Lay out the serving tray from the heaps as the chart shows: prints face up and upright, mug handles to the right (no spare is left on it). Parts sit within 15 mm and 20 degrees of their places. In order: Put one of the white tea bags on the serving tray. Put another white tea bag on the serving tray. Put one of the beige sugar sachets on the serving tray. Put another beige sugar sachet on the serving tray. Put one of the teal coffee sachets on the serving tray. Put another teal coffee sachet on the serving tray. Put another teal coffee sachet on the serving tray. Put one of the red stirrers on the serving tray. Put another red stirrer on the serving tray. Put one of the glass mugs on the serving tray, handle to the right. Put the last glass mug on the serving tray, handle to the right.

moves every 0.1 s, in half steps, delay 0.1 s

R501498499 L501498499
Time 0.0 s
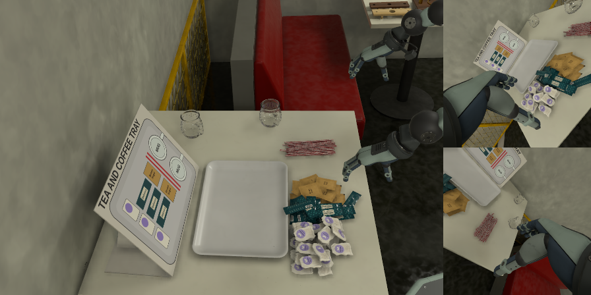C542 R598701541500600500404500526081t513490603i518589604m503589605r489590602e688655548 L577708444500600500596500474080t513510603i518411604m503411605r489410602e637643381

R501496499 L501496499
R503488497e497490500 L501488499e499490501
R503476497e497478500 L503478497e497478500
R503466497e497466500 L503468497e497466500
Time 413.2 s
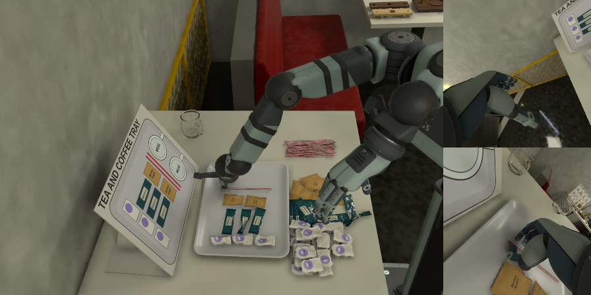C542 R485767496487599495515507599005t514527590i515552591m506537559r492534553e529665478 L544655380500600500591500542080t513510603i518411604m503411605r489410602e631590370

R528438509500498497500m500500502r500500502
R555450520502498496500
R587476530503498494500
R604492537503498494500m499500501
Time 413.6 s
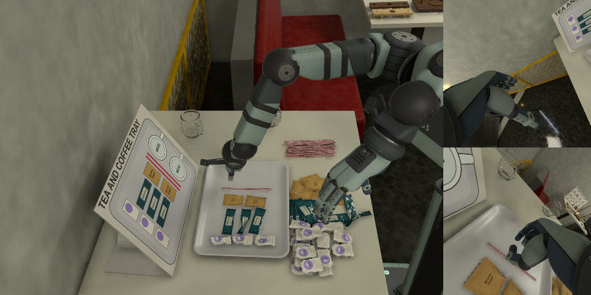C542 R494757499489599495514506599005t514527590i515552591m506537561r492534555e528651482 L544655379500600500591500542080t513510603i518411604m503411605r489410602e631590370

R605496538503498494500
R607498537504498493500
R607498537504498493500
R605496538504498493500
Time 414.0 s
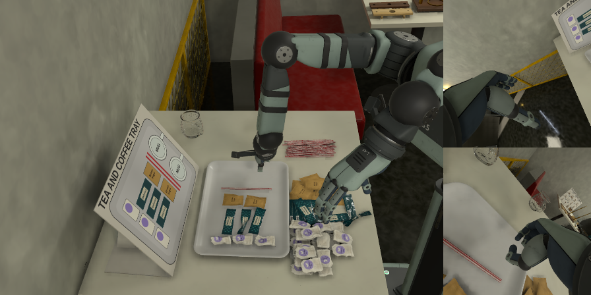C542 R517756507494600498512503599005t514527590i515552591m505537562r492534555e528644489 L544655380500600500591500542080t513510603i518411604m503411605r489410602e631590370

R605496538503496492500
R605498538502496493500
R605498538503498494500
R607498537504498493500
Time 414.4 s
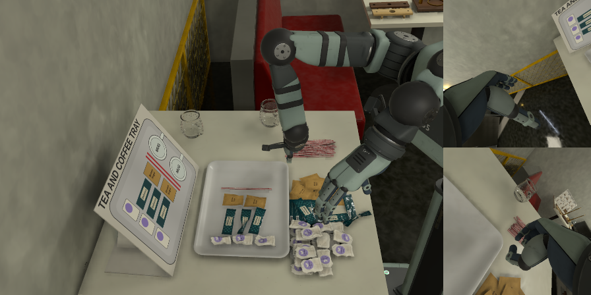C542 R540756515499600500510501600005t514527590i515552591m505537562r492534555e527644493 L544655380500600500591500542080t513510603i518411604m503411605r489410602e631590370

R607498537504498493500
R602500535504498493500
R594504532503498494500
R570518524502498496500
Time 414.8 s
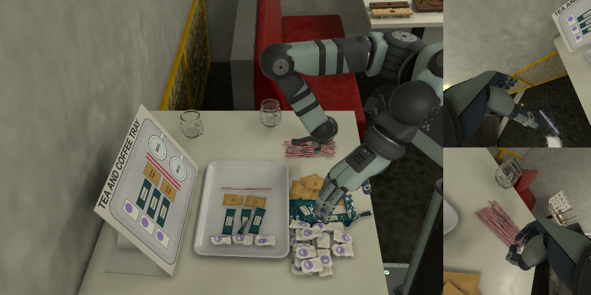C542 R562756523504600503508497600005t514527590i515552591m505537562r492534555e526653492 L544655380500600500591500542080t513510603i518411604m503411605r489410602e631590370

R545534515
R521542508
R508540503
R503528500
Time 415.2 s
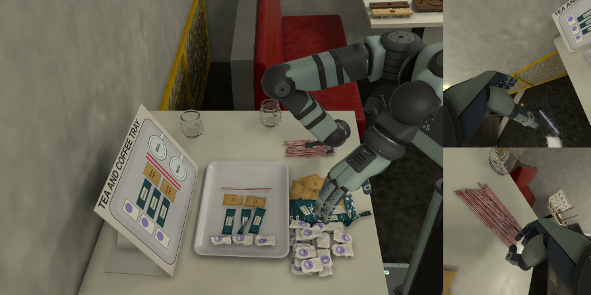C542 R571763526505600503507497600005t514527590i515552591m505537562r492534555e527666489 L544655380500600500591500542080t513510603i518411604m503411605r489410602e631590370

R500512500
hold
hold
hold
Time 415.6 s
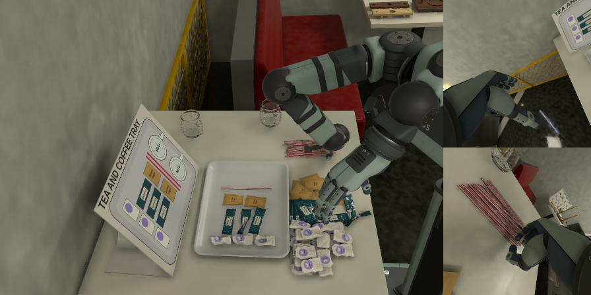C542 R570766526505600503507497600005t514527590i515552591m505537562r492534555e528669489 L544655380500600500591500542080t513510603i518411604m503411605r489410602e631590370

hold
hold
hold
hold
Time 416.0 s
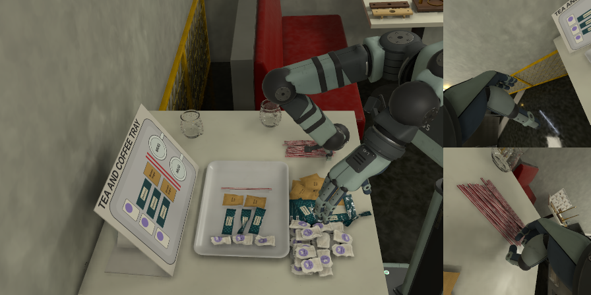C542 R570766526505600503507497600005t514527590i515552591m505537562r492534555e528669489 L544655380500600500591500542080t513510603i518411604m503411605r489410602e631590370

hold
R503500500
hold
hold
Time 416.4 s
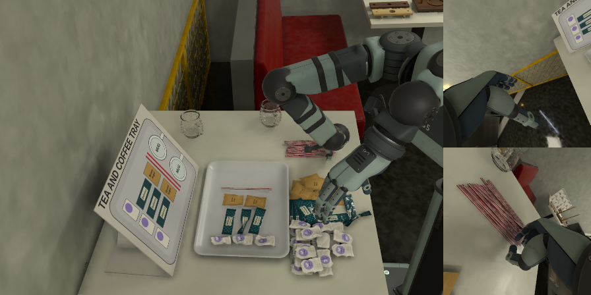C542 R570766526505600503507497600005t514527590i515552591m505537562r492534555e528669489 L544655380500600500591500542080t513510603i518411604m503411605r489410602e631590370

hold
hold
hold
hold
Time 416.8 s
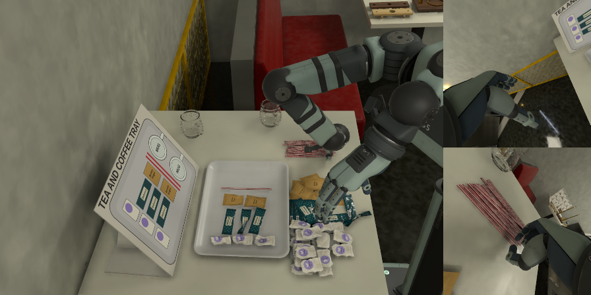C542 R570766526505600503507497600005t514527590i515552591m505537562r492534555e528669489 L544655380500600500591500542080t513510603i518411604m503411605r489410602e631590370

hold
hold
hold
hold
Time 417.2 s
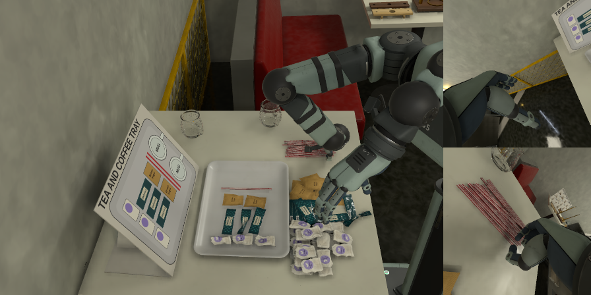C542 R570766526505600503507497600005t514527590i515552591m505537562r492534555e528670489 L544655380500600500591500542080t513510603i518411604m503411605r489410602e631590370

R503506500
R501516501
R500520500
R501518499e503514506
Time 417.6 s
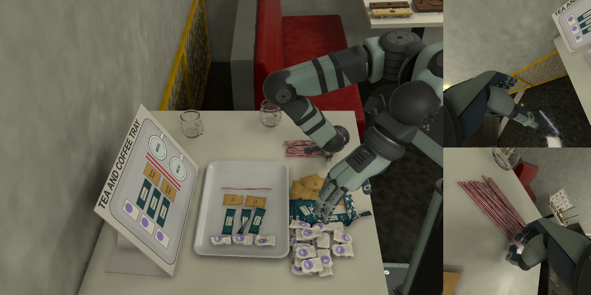C542 R570768526505600503507497600005t514527590i515552591m505537562r492534555e528671489 L544655380500600500591500542080t513510603i518411604m503411605r489410602e631590370

hold
R501504499
hold
Rt500503500i500498501
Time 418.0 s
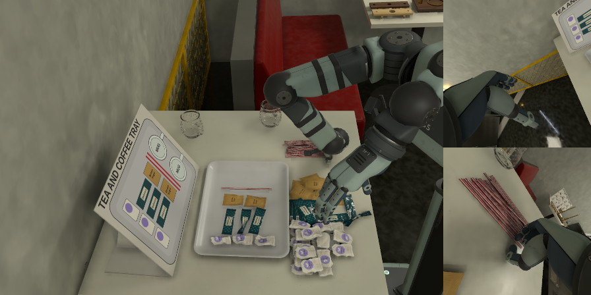C542 R570770526505600504507496600005t514527590i515551590m505537562r492534555e528673490 L545655379500600500591500542080t513510603i518411604m503411605r489410602e631590370

Rt500505500i500497501
hold
Rt500504500i500497501
Rt500503500i500497501
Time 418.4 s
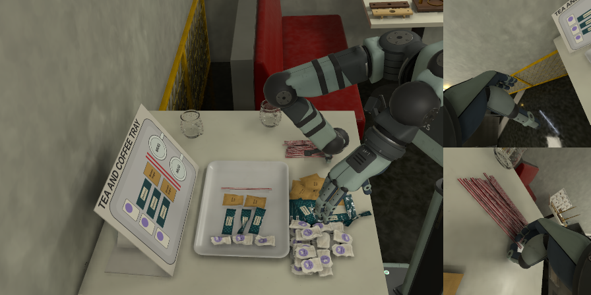C542 R570770526505600504507496600000t514531590i515549590m505537562r492534555e528673490 L544655379500600500591500542080t513510603i518411604m503411605r489410602e631590370

Ri500497501
Rt500503500i500497501
Rt500504500i500497501
Ri500497501
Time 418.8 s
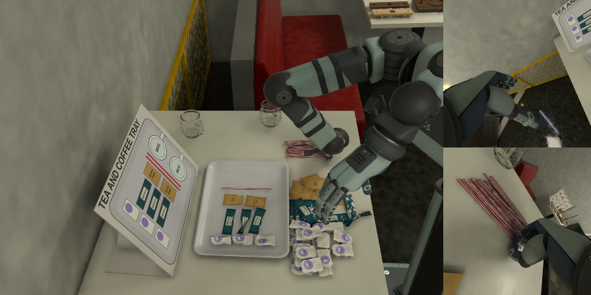C542 R570769526505600504507496600000t514534591i516545591m505537562r492534555e528673490 L544655379500600500591500542080t513510603i518411604m503411605r489410602e631590370

Rt500501499i500500501
R501502499t501503498i501497499m500500499r500500499
R500496497t501504497m500500497r500500498
R500486497
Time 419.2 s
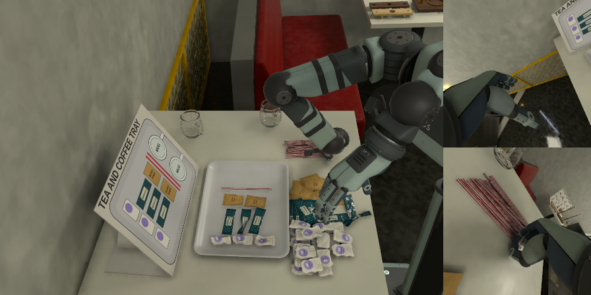C542 R570769526505600503507496600000t514535590i516544591m505537561r492534554e528673490 L544655379500600500591500542080t513510603i518411604m503411605r489410602e631590370

R502476496i500497499m500500497r500500498
R502468493m501500497r500500498
R503462489r500500498
R503460489m500500497r500500498
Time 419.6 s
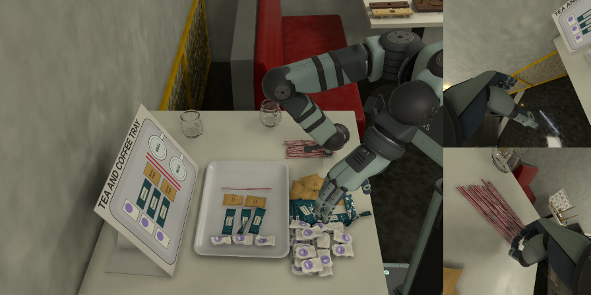C542 R570764524505600503507497600000t515535590i516544591m505537557r492534552e528668490 L544655380500600500591500542080t513510603i518411604m503411605r489410602e631590370

R503466492r500500498
R503478494m500500498r500500498
R501490499m500501499r500501498
Rm500501499
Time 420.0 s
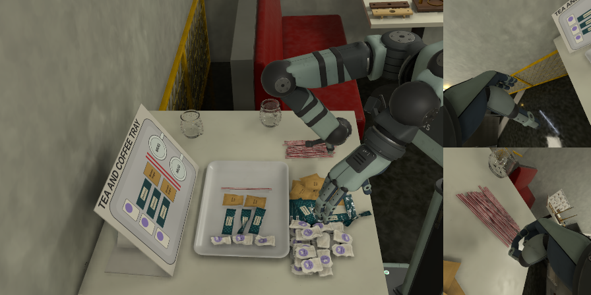C542 R570758523505600503507497600000t515535590i516544591m505537555r492534550e527663488 L544655379500600500591500542080t513510603i518411604m503411605r489410602e631590370

hold
hold
hold
hold
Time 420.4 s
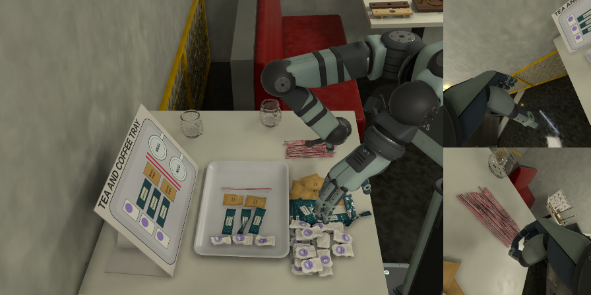C542 R570758523505600503507497600000t515535590i516544591m505538554r492535549e527662488 L544655380500600500591500542080t513510603i518411604m503411605r489410602e631590370

hold
hold
hold
hold
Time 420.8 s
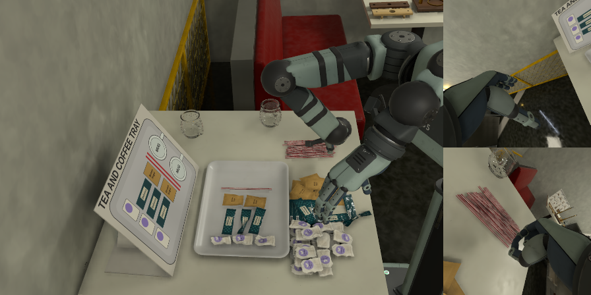C542 R570758523505600503507497600000t515535590i516544591m505538554r492535549e527662488 L544655380500600500591500542080t513510603i518411604m503411605r489410602e631590370

hold
hold
hold
hold
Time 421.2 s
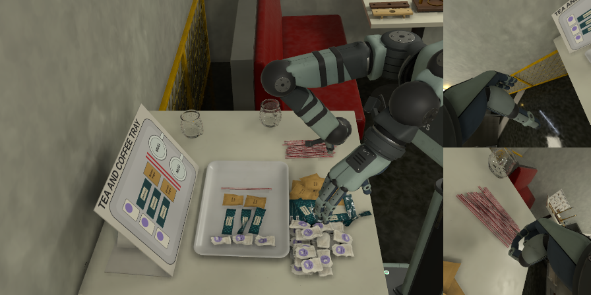C542 R570758523505600503507497600000t515535590i516544591m505538554r492535549e527662488 L544655380500600500591500542080t513510603i518411604m503411605r489410602e631590370

hold
hold
hold
hold
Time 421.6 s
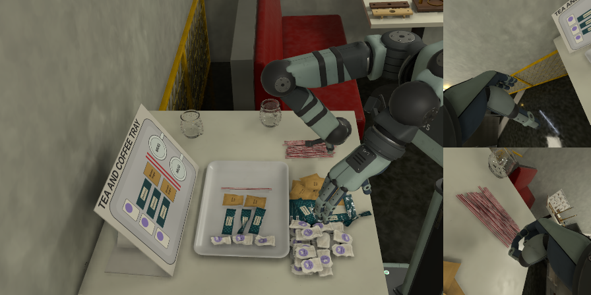C542 R570758523505600503507497600000t515535590i516544591m505538554r492535549e527662488 L544655380500600500591500542080t513510603i518411604m503411605r489410602e631590370

hold
hold
hold
hold
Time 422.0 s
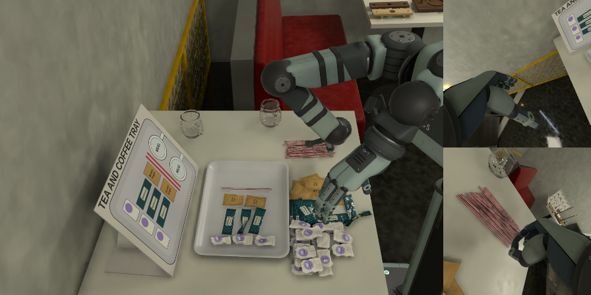C542 R570758523505600503507497600000t515535590i516544591m505538554r492535549e527662488 L544655380500600500591500542080t513510603i518411604m503411605r489410602e631590370

hold
hold
hold
hold
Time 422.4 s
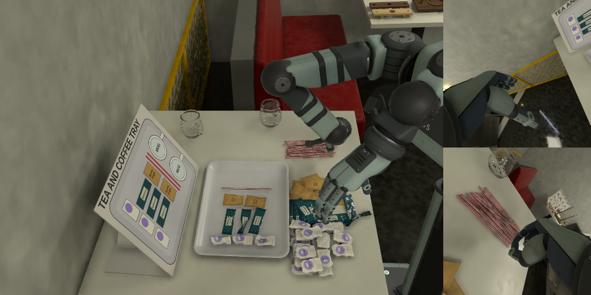C542 R570758523505600503507497600000t515535590i516544591m505538554r492535549e527662488 L544655380500600500591500542080t513510603i518411604m503411605r489410602e631590370

hold
hold
hold
hold
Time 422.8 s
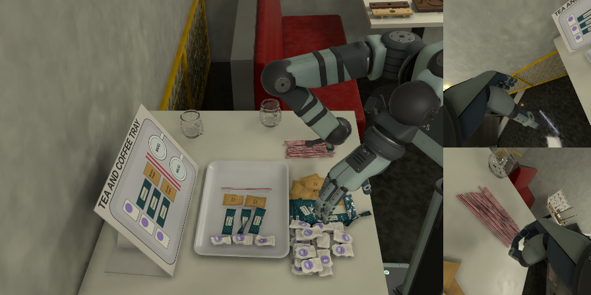C542 R570758523505600503507497600000t515535590i516544591m505538554r492535549e527662488 L544655380500600500591500542080t513510603i518411604m503411605r489410602e631590370

hold
hold
hold
hold
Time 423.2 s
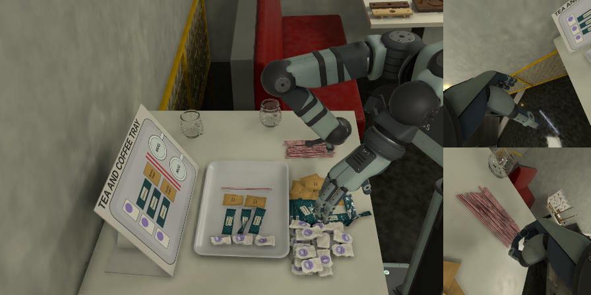C542 R570758523505600503507497600000t515535590i516544591m505538554r492535549e527662488 L544655380500600500591500542080t513510603i518411604m503411605r489410602e631590370

hold
hold
hold
hold
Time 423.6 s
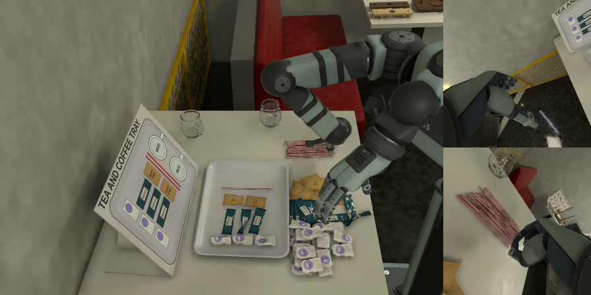C542 R570758523505600503507497600000t515535590i516544591m505538554r492535549e527662488 L544655380500600500591500542080t513510603i518411604m503411605r489410602e631590370

hold
hold
hold
hold
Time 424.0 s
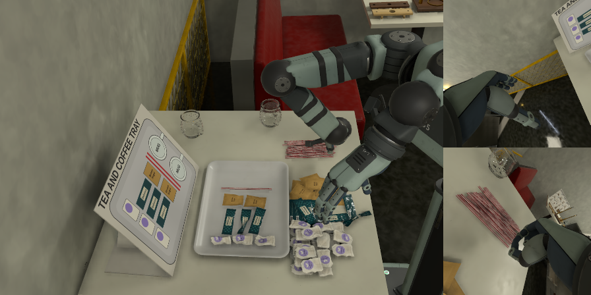C542 R570758523505600503507497600000t515535590i516544591m505538554r492535549e527662488 L544655380500600500591500542080t513510603i518411604m503411605r489410602e631590370

hold
hold
hold
hold
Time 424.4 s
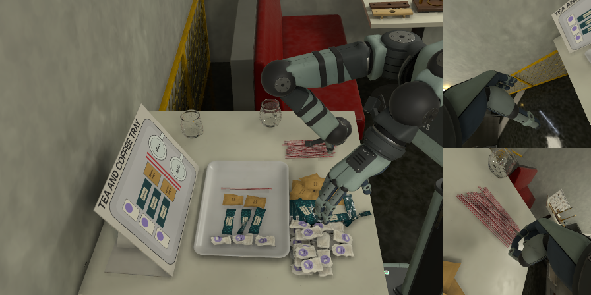C542 R570758523505600503507497600000t515535590i516544591m505538554r492535549e527662488 L544655380500600500591500542080t513510603i518411604m503411605r489410602e631590370

hold
hold
hold
hold
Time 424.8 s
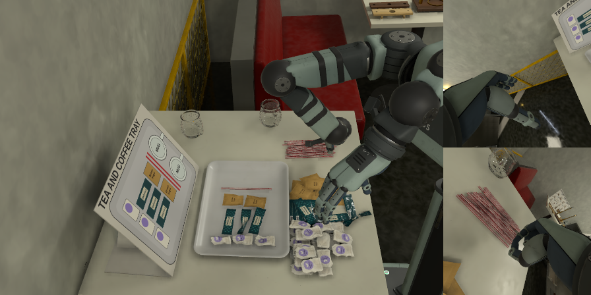C542 R570758523505600503507497600000t515535590i516544591m505538554r492535549e527662488 L544655380500600500591500542080t513510603i518411604m503411605r489410602e631590370

hold
hold
hold
hold
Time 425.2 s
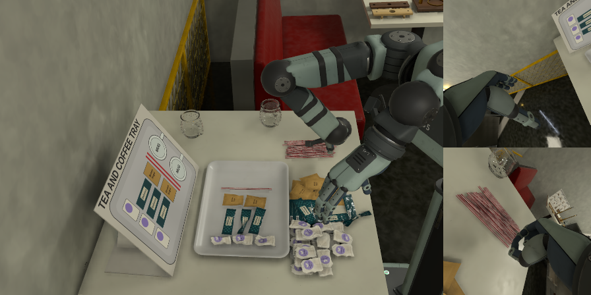C542 R570758523505600503507497600000t515535590i516544591m505538554r492535549e527662488 L544655380500600500591500542080t513510603i518411604m503411605r489410602e631590370

hold
hold
hold
hold
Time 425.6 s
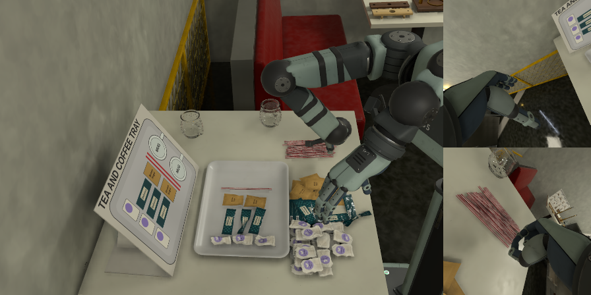C542 R570758523505600503507497600000t515535590i516544591m505538554r492535549e527662488 L544655380500600500591500542080t513510603i518411604m503411605r489410602e631590370

hold
hold
hold
Rt501503499i500498500
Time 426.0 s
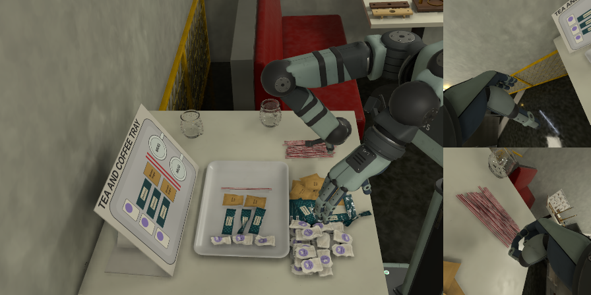C542 R570758523505600503507497600000t515535590i516544591m505538554r492535549e527662488 L544655380500600500591500542080t513510603i518411604m503411605r489410602e631590370

Rt512508500i499506504m500496506r500499501
Rt528519496i498538510m499506534r500497517
Rt535530488i502561501m498544551r498516545
Rt528537479i503564489m498585532r494560548
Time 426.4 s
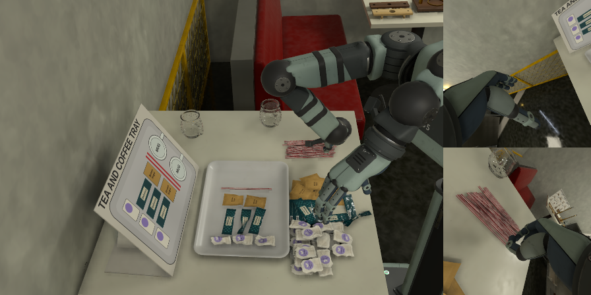C542 R570758523505600503507497600000t532545591i514563600m505534573r492532557e527662488 L544655380500600500591500542080t513510603i518411604m503411605r489410602e631590370

Rt510537473i506540485m499587501r493588519
Rt500526479i506517489m500556481r495575492
Rt494514487i505506494m500513492r499531488
Rt495502500i499492507m500491506r501504497
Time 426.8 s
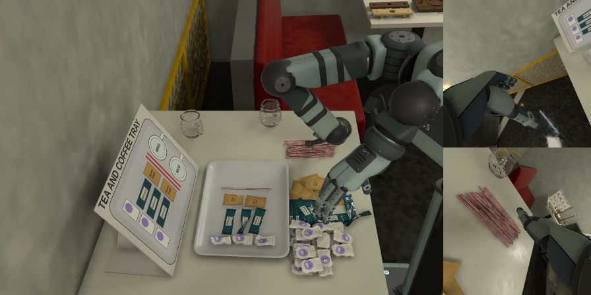C542 R570758523505600503507497600023t552584564i520615587m503624590r485615588e527662488 L544655380500600500591500542080t513510603i518411604m503411605r489410602e631590370

Rt495487509i493464520m500452516r501476512
Rt489473512i493435521m501423493r504436504
Rt479463507i496437512m502427466r505422473
Rt475463497i500455500r505442459
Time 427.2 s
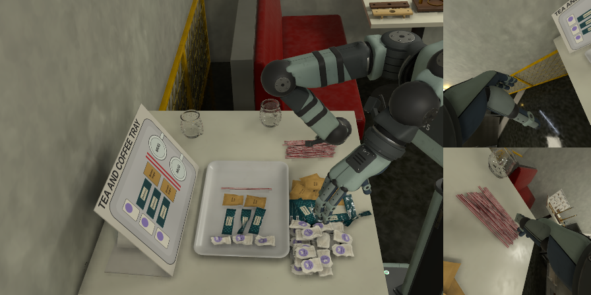C542 R570758523505600503507497600000t542570573i514573608m504563600r488574600e527662488 L544655380500600500591500542080t513510603i518411604m503411605r489410602e631590370

Rt481474495
Ri500492498
Rt495495499m500499495r500499494
Rt496497499i500498499r500500496
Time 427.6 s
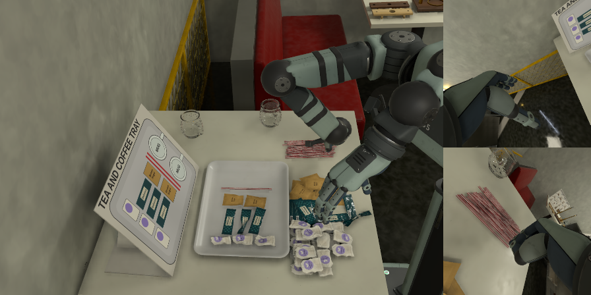C542 R570758523505600503507497600000t521539569i514542605m505537566r492533559e527662488 L544655380500600500591500542080t513510603i518411604m503411605r489410602e631590370

Rt498499499
Rt498499499i500499500m500500499
Ri500499500
Ri500498500
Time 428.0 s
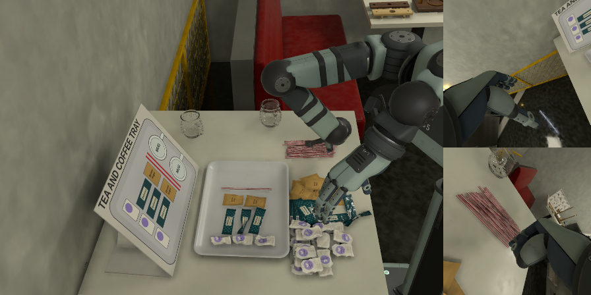C542 R570758523505600503507497600000t518538568i514541605m505536562r492533556e527662488 L544655380500600500591500542080t513510603i518411604m503411605r489410602e631590370

Ri500499500
hold
Ri500501500
hold
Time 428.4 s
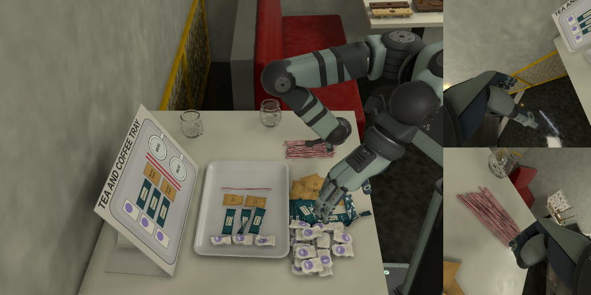C542 R570758523505600503507497600000t517537568i515540604m505536562r492533555e527662488 L544655380500600500591500542080t513510603i518411604m503411605r489410602e631590370

hold
hold
hold
hold
